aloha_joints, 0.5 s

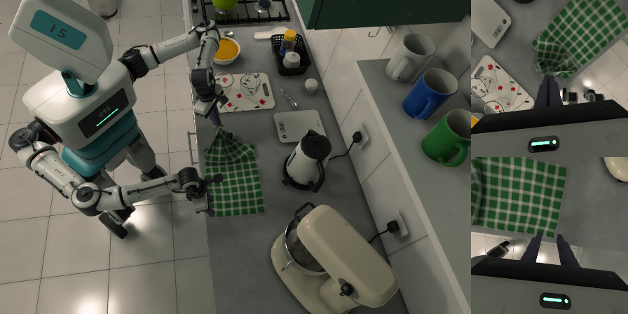R joints 91 6 -87 59 87 -79 9, 601 23 70, 18 17 -97, 71 -71 1, 40. L joints 114 57 -93 115 98 -103 65, 423 286 180, 15 15 -98, 15 -98 -12, 3. Torso joints 372. Camera 898 -325 1237, -26 43 -86, 80 59 5
[1.997, 1.000, -1.616, 2.007, 1.704, -1.799, 1.129, 0.02, 1.595, 0.097, -1.526, 1.032, 1.525, -1.374, 0.150, 0.31, 0.372]

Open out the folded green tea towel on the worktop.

[1.995, 1.010, -1.615, 2.007, 1.708, -1.801, 1.152, 0.04, 1.593, 0.093, -1.526, 1.034, 1.520, -1.370, 0.156, 0.31, 0.372]
